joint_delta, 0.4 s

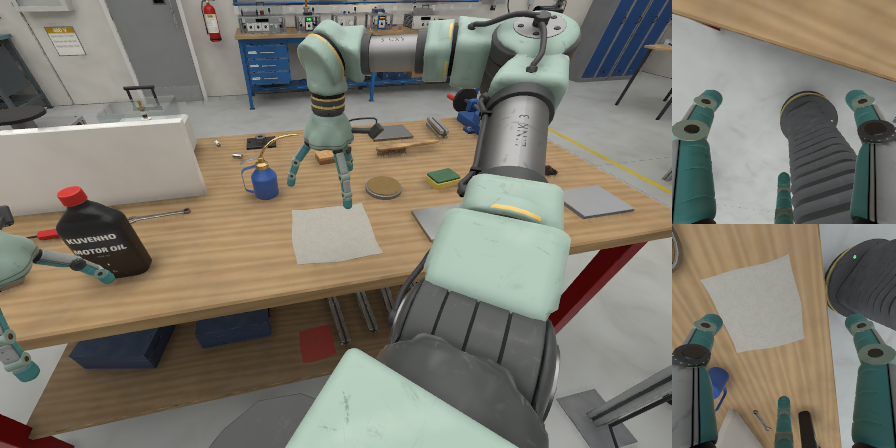R joints -8 112 9 103 -100 103 74, 370 -506 203, 0 0 -100, 0 100 0, 142, tips 0 -82 147, 71 41 147, -71 41 147. L joints 104 4 -94 73 -112 111 -58, 532 -35 177, 0 0 -100, 0 -100 0, 142, tips 0 82 147, 71 -41 147, -71 -41 147. Torso joints 372. Camera 72 -74 535, 41 -64 -65, -84 -55 0

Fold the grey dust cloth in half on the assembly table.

R467500510486506477445500 L483504524534478467586481t500487500i488507500m512507500
